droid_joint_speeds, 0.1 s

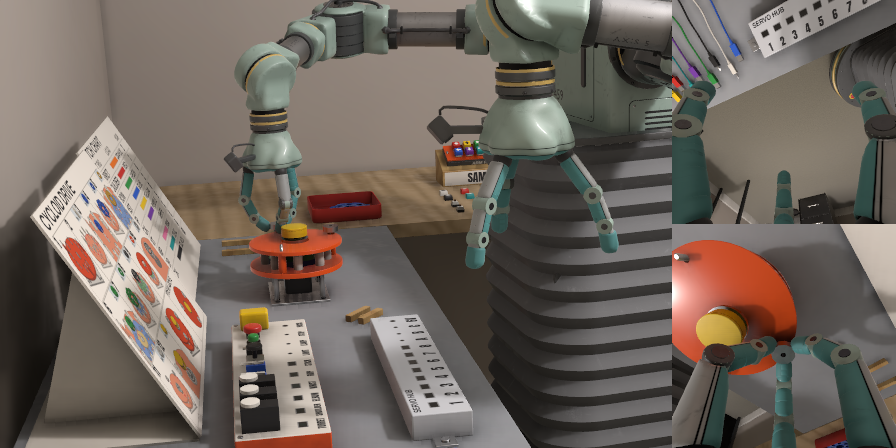R joints 95 25 -103 85 -113 95 -71, 552 -127 102, -1 0 -100, 20 -98 0, 19, tips 0 -18 146, 15 8 145, -15 9 146. L joints 116 83 -104 104 -128 125 -113, 378 509 209, 0 0 -100, 0 -100 0, 142, tips 0 82 147, 71 -41 147, -71 -41 147. Torso joints 323. Base. Camera 780 1525 494, -19 -95 -23, -98 21 -6

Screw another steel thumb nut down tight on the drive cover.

[-0.16, 0.04, 0.33, 0.01, -0.30, 0.31, 2.06, 0.97, 0.000, 0.000, 0.000, 0.000, 0.000, 0.000, -0.009, -0.013, 0.001, 0.04, -0.01, 0.01, -0.01, -0.02, 0.06, -0.04, 0.00, 0.000, 0.000, 0.000, 0.000, 0.000, 0.000, 0.000, 0.000, 0.000, -0.016, 0.000, 0.000, 0.00]
